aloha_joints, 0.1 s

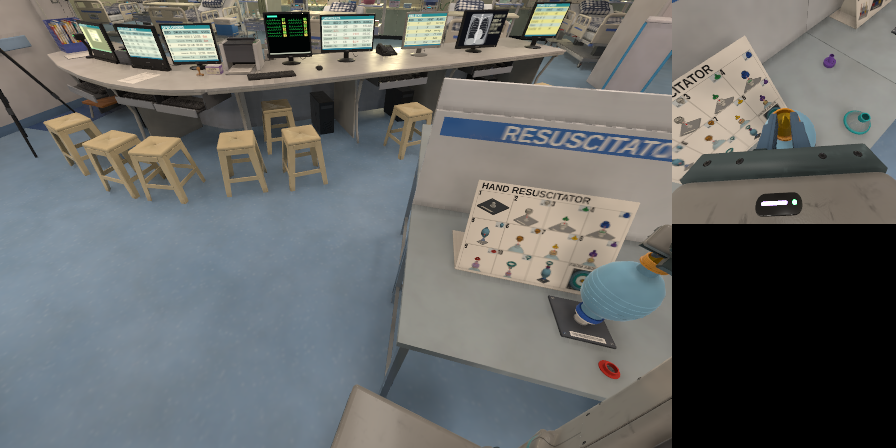R joints 29 18 0 107 13 8 -12, 610 -303 297, 65 -33 -68, -48 -87 -4, 17. Torso joints 480. Base. Camera -1 184 735, 65 30 -70, 42 -91 0
[0.513, 0.320, -0.002, 1.862, 0.227, 0.139, -0.204, 0.16, 0.480, 0.000, 0.000, 0.000]

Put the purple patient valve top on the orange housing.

[0.507, 0.261, -0.007, 1.903, 0.223, 0.158, -0.201, 0.16, 0.480, 0.000, 0.000, 0.000]
